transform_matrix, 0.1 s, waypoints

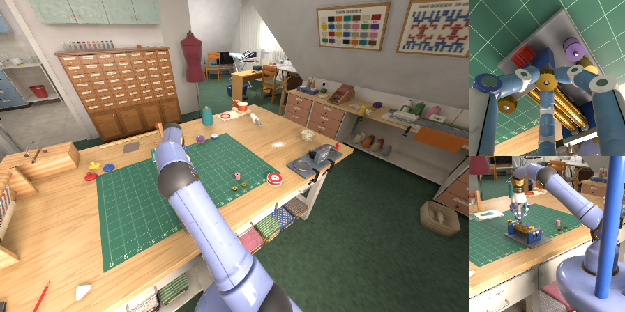R 656 -2 109, 0 0 -100, -90 -43 0, 21, tips 0 -18 146, 15 10 146, -16 10 146. Camera 15 105 690, 68 -42 -60, -52 -85 0
matrix: 0.427 -0.904 -0.002 0.656 -0.904 -0.427 -0.002 -0.002 0.001 0.003 -1.000 0.109; gripper: 0.021; thumb: 0.000 -0.018 0.146; index: 0.015 0.010 0.146; middle: -0.016 0.010 0.146

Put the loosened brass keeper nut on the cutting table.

matrix: 0.766 -0.643 -0.002 0.656 -0.643 -0.766 -0.002 -0.002 0.000 0.003 -1.000 0.109; gripper: 0.006; thumb: 0.000 -0.005 0.141; index: 0.002 -0.001 0.139; middle: -0.002 0.000 0.139
